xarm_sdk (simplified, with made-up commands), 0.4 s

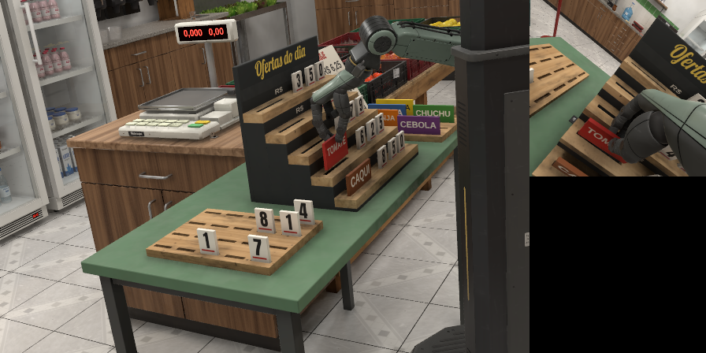R 88 368 935, -1 -1 -100, 58 81 -1, 3, tips 19 46 148, 31 67 150, 8 68 149, -13 52 68. Base. Camera -1482 641 1391, 95 -6 -32, -10 -99 -13
arm.set_servo_cartesian([87.6, 367.5, 935.4, -179.4, 0.0, 144.3])
arm.set_gripper_position(21)
arm.move_thumb(19.2, 45.8, 148.2)
arm.move_index(30.7, 67.4, 149.7)
arm.move_middle(8.2, 68.1, 149.3)
arm.move_ring(-13.5, 52.2, 67.7)
base.move(0.0, 0.0, 0.0)

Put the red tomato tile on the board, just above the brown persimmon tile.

arm.set_servo_cartesian([87.1, 368.7, 929.5, -180.0, 0.1, 142.4])
arm.set_gripper_position(0)
arm.move_thumb(21.0, 60.0, 143.3)
arm.move_index(29.6, 59.7, 147.1)
arm.move_middle(7.7, 60.9, 146.1)
arm.move_ring(-13.4, 52.3, 67.7)
base.move(0.1, 0.0, 0.0)
